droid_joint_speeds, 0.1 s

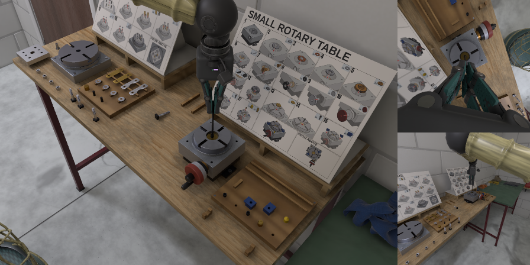R joints 111 -18 -73 95 -110 78 68, 723 -530 1062, 0 0 -100, -65 76 0, 5. Torso joints 656. Base. Camera 181 -946 1650, 53 45 -71, 65 -76 0

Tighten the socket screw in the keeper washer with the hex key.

[-0.05, 0.00, -0.06, -0.02, 0.02, 0.04, 0.57, 1.00, 0.000, 0.000, 0.000, 0.00]
